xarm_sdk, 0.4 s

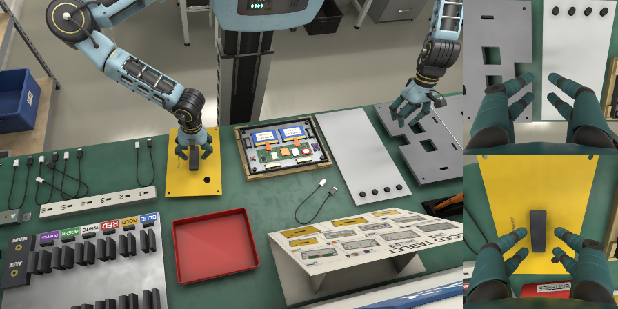R 327 -261 869, 0 0 -100, 13 99 0, 40, tips 19 -28 131, 19 28 131, -19 28 131, -19 -28 131. L 364 418 941, 25 -1 -97, 1 -100 1, 21, tips 18 19 131, 19 -18 131, -19 -19 131, -19 19 131. Base. Camera 797 -270 1631, -49 14 -86, 20 98 5
right.set_servo_cartesian([327.2, -260.6, 868.7, -179.8, 0.1, 172.6])
right.set_gripper_position(304)
right.move_thumb(18.6, -28.0, 131.3)
right.move_index(18.6, 28.1, 131.0)
right.move_middle(-18.6, 27.8, 130.9)
right.move_ring(-18.6, -28.4, 130.7)
left.set_servo_cartesian([364.1, 418.2, 941.3, 179.4, -14.3, 1.0])
left.set_gripper_position(160)
left.move_thumb(18.2, 19.0, 131.4)
left.move_index(18.6, -18.3, 131.0)
left.move_middle(-18.6, -18.8, 131.4)
left.move_ring(-18.6, 18.8, 131.1)
base.move(0.0, 0.0, 0.0)

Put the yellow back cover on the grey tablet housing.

right.set_servo_cartesian([326.4, -265.3, 842.4, -179.8, 0.0, 172.6])
right.set_gripper_position(306)
right.move_thumb(18.6, -27.4, 131.3)
right.move_index(18.6, 27.6, 131.0)
right.move_middle(-18.6, 27.9, 130.8)
right.move_ring(-18.6, -28.5, 130.7)
left.set_servo_cartesian([364.1, 418.1, 941.3, 179.5, -14.3, 0.9])
left.set_gripper_position(163)
left.move_thumb(18.2, 19.1, 131.5)
left.move_index(18.6, -18.9, 131.0)
left.move_middle(-18.6, -18.5, 131.3)
left.move_ring(-18.6, 18.7, 131.3)
